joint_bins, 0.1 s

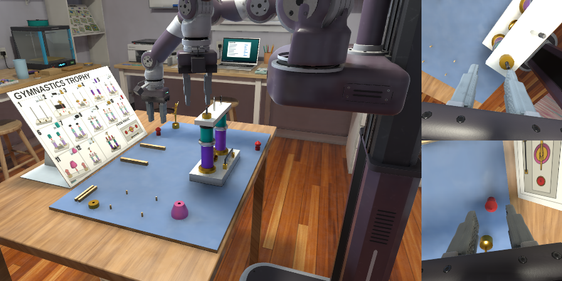R joints 0 92 -10 52 0 46 91, 601 -187 76, 0 0 -100, 100 -1 0, 42. L joints -23 14 31 118 2 17 138, 327 75 250, 0 -1 -100, -89 -45 0, 40. Torso joints 806. Base. Camera 40 790 471, 30 -86 -40, -94 -33 0

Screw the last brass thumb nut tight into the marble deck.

128 128 128 128 128 128 128 115 141 133 127 121 128 130 116 110 128 128 128 128
